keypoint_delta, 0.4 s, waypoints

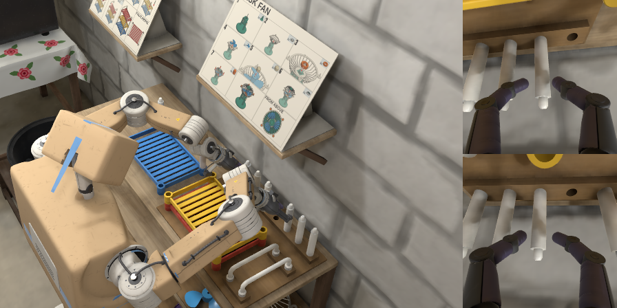R 230 1401 1243, 58 74 33, -50 0 87, 35, tips 0 -26 146, 0 25 146. L 97 1404 1436, 58 74 33, -50 0 87, 32, tips 0 25 146, 0 -23 145. Base. Camera 1528, 3 68 73, 100 -4 0

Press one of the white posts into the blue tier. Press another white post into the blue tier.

R516522507502499497497499504t500500499i500501500 L515521507498500505502500497t500501501i500497501 B500500500
